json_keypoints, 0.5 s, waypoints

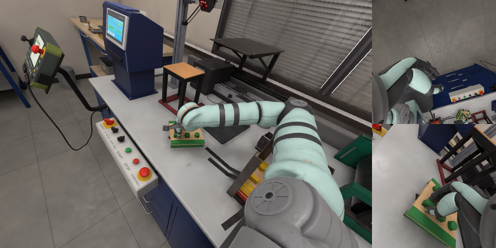R 479 -388 48, 1 1 -100, 82 -58 0, 11, tips 13 28 104, 20 51 105, 5 52 105. L 400 480 420, 43 -81 -41, 20 -36 91, 21, tips 13 -23 104, 21 -56 105, 6 -56 105. Base. Head -43 32. Camera 170 -61 499, 49 -58 -65, -67 -73 15
{"right": {"points": [478.2, -389.9, 167.9, 466.8, -379.4, 47.9, 492.2, -397.3, 47.9], "thumb": [12.6, 28.3, 104.2], "index": [20.3, 51.4, 105.3], "middle": [5.3, 52.4, 104.8]}, "left": {"points": [348.8, 577.2, 469.0, 403.8, 473.0, 438.8, 395.8, 487.5, 401.6], "thumb": [12.6, -22.7, 104.2], "index": [20.5, -56.0, 105.0], "middle": [5.9, -56.0, 105.3]}, "base": [0.0, 0.0, 0.000], "head": [-0.756, 0.560]}

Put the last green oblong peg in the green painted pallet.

{"right": {"points": [478.2, -389.8, 168.0, 461.3, -375.5, 47.9, 497.7, -401.2, 48.0], "thumb": [12.7, 21.6, 104.1], "index": [20.2, 58.5, 105.3], "middle": [5.4, 58.4, 104.7]}, "left": {"points": [348.6, 577.2, 469.0, 403.7, 472.9, 438.9, 395.7, 487.3, 401.7], "thumb": [12.7, -23.1, 104.3], "middle": [5.9, -55.9, 105.2]}, "base": [0.0, -0.1, 0.000], "head": [-0.754, 0.560]}
